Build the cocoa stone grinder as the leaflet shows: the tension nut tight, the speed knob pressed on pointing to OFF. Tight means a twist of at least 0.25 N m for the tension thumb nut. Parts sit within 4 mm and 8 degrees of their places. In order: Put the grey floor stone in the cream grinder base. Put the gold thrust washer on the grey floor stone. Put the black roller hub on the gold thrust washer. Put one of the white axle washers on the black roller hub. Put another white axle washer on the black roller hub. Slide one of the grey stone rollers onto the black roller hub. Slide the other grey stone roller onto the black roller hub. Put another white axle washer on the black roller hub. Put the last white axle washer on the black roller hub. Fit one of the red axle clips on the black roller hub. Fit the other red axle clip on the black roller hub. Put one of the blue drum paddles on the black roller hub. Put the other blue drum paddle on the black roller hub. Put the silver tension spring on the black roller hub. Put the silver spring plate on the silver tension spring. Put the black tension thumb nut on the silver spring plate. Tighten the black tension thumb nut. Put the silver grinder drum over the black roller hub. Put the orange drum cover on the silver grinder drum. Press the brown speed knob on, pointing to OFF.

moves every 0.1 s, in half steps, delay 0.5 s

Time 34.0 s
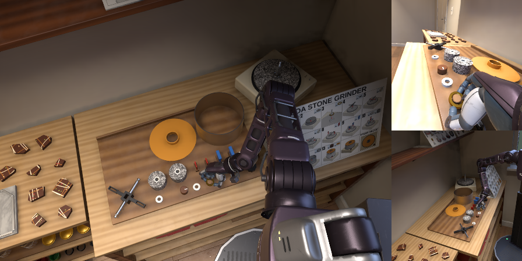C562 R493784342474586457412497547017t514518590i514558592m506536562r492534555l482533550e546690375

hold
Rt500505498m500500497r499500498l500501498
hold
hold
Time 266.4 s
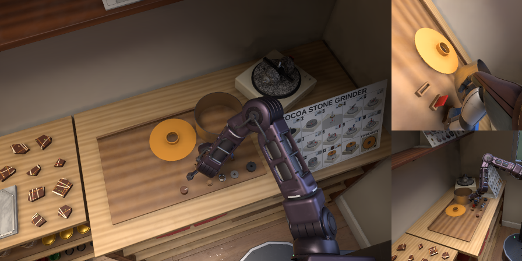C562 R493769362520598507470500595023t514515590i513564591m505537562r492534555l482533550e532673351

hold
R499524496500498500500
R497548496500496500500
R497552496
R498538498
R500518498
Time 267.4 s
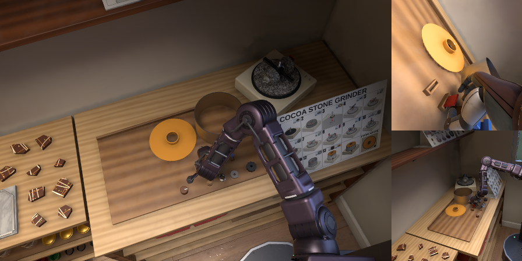C562 R492776362521598507468500595023t514515590i513564591m505537562r492534555l482533550e528679352

Rt500504500i500496500
hold
Ri500496500
Rt501503500i501496500
Ri501496500
Rt500502500i500496500
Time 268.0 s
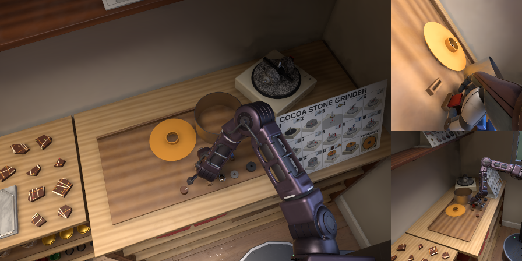C562 R492779362520598507468500595023t513515590i513564591m505537562r492534555l482533550e527681352

Rt500502500i500496501
Rt500503500i500496501
Rt500501500i500500501
Rt500501499i500498498l500500499
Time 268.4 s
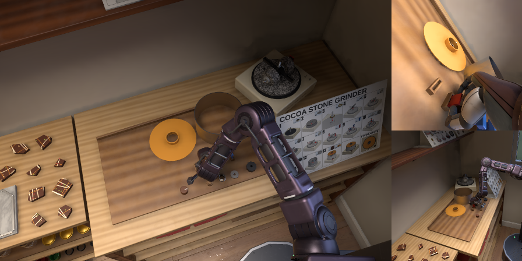C562 R492779362520598507468500595015t514520590i514558591m505537562r492534555l482533550e527681352

R502488498t500504498i501495497m500500497r500500498l500500498
R502470496t500505498i501494497l501500498
R500456496t501506499i501493498r500500497l501500498e520468498
R500450496m500500497l501500498e519462494
R500458496500500500500t501506498r500500498e515470494
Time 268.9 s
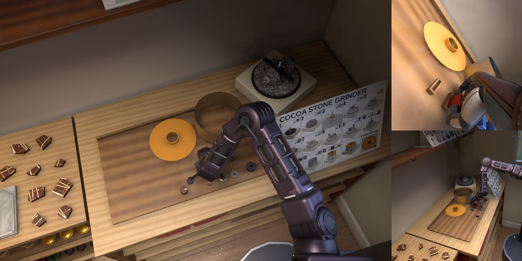C562 R492779362520598507468500595012t514521591i514556592m505537562r492534555l482533550e527681352

R500478496m500500497r500500498l500500498
Rm500500497r500500498l500500498
hold
Rm500500498r500500498l500500498
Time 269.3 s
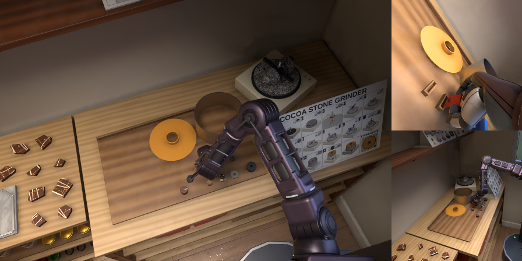C562 R492773361520598507468500595011t514522590i515555591m505537559r492534553l483533548e530677352

R502494500
R505468507500498500500m500501498r500501498l500501499
R510436513
R516410520500496500500e556436485
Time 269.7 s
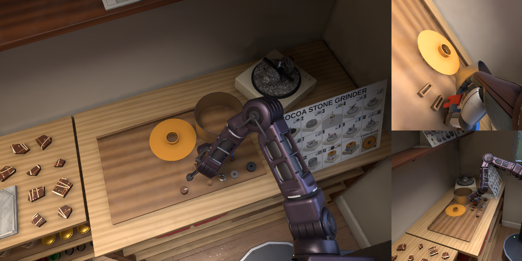C562 R492769361520598506468500595011t515523590i515555592m505537556r492534551l482533546e532673351

R521398527500496500500e561426475
R530400538502494500500i501493497r499501499l500501499e570432472
R542412551502492498500e578444473
R558440568500490498500e579464479
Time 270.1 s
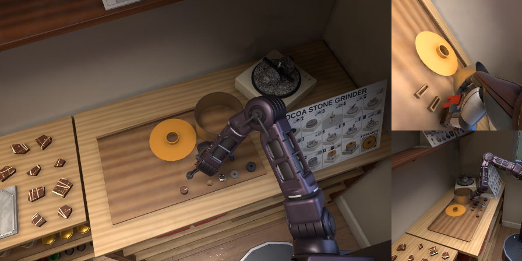C562 R493765362520598506467500595011t515523590i514555592m505537553r492534548l482534544e533672351

R568464583500488498500e574480487
R572484589502488498500e565492494
R571492591502486498500e553500498
R570496589502486500500e542504501
